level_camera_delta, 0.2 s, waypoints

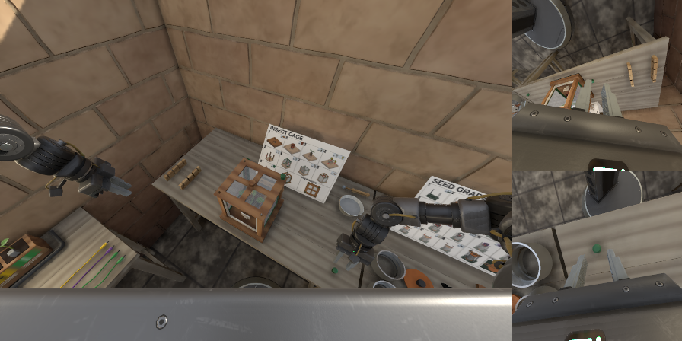R 336 743 126, -19 93 -32, -86 0 51, 38. L -445 499 309, 29 95 13, -42 0 91, 20. Base. Head 0 52. Camera 829, 0 79 62, 100 0 0

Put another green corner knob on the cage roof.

R501512494500499500500 L499501500 B500500500
